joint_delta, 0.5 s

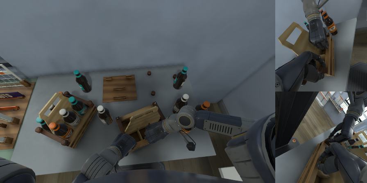R joints 78 55 -140 112 69 -42 -71, 218 -92 87, 12 5 -99, -32 95 1, 0, tips 15 35 124, 16 56 126, 6 44 74, -9 40 66, -21 39 59. L joints -22 -45 -21 123 -14 -43 -2, 180 26 110, 0 0 -100, -75 66 0, 5, tips 6 -32 125, 27 -59 125, 7 -44 72, -10 -41 64, -21 -40 58. Torso joints 748. Base. Head -6 60. Camera 95 -7 773, 50 -5 -87, -10 -99 0

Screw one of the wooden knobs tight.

R498497496487500502494504t501499501i499505500m500500500r500500500l500500500 L499503503502503498497509t499506499i497490500m500500500r500500500l500500500 B500500500 E500500
